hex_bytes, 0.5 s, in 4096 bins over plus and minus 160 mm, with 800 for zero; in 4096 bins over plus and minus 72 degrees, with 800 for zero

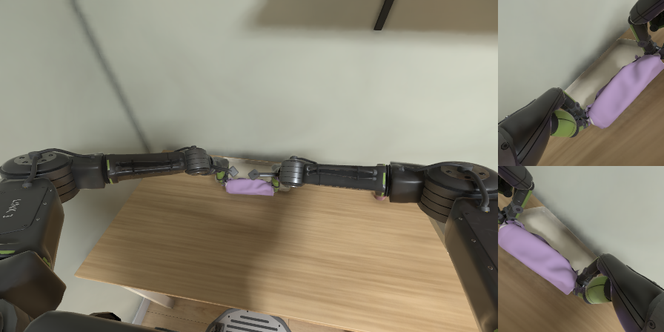R 100 559 428, 0 100 0, 0 0 100, 0, tips 15 39 125, 22 50 125, 7 47 126, -10 43 56, -22 42 51. L -100 559 459, 0 100 -1, -31 -1 -95, 0, tips 15 -42 125, 25 -50 126, 6 -45 124, -11 -43 56, -22 -42 51. Base. Camera 1431, 0 72 69, 100 0 0

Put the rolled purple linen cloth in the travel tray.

758B198528098087F5FFF8008008008008008008008008008008008008008008007B04D28457FB8097FCFFF800800800800800800800800800800800800800800800800800800
